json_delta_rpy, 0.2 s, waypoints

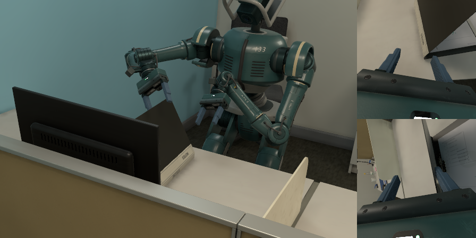R 610 -121 984, 46 62 -64, 4 -73 -68, 80. L 399 -28 881, 80 3 -59, -19 -93 -31, 70. Camera 2039 659 1566, -84 -41 -36, -46 88 7

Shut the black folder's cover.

{"right": {"position": {"x": 1.9, "y": -30.3, "z": -23.3}, "rotation": {"roll": -1.0, "pitch": 0.3, "yaw": 0.3}}, "left": {"position": {"x": -15.4, "y": 15.3, "z": 7.5}, "rotation": {"roll": 0.1, "pitch": -0.2, "yaw": 0.2}}}
